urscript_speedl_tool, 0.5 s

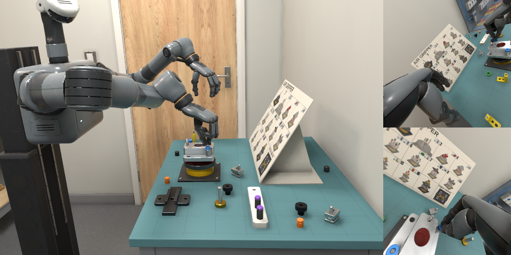R 32 336 975, 3 100 0, 96 -3 -27, 0, tips 16 39 124, 24 49 124, 6 44 74, -13 40 66. L 41 245 1339, 0 100 0, -86 0 50, 60, tips 17 -8 124, 27 -84 125, 6 -85 125, -16 -85 121. Base. Camera 467, -2 28 96, 100 6 0

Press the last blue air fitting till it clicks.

speedl(in_tool([0.001, -0.001, 0.023, 0.00, 0.00, 0.00]), a=5) # right
rq_move(255) # right
set_thumb([-0.001, 0.002, -0.001]) # right
set_index([-0.001, -0.004, -0.002]) # right
set_middle([0.000, 0.000, -0.002]) # right
set_ring([0.000, 0.000, -0.002]) # right
speedl(in_tool([0.000, 0.000, 0.000, 0.00, 0.00, 0.00]), a=5) # left
rq_move(98) # left
set_thumb([0.000, 0.000, 0.000]) # left
set_index([0.000, 0.000, 0.000]) # left
set_middle([0.000, 0.000, 0.000]) # left
set_ring([0.000, 0.000, 0.000]) # left
set_base([0.000, 0.000, 0.000])
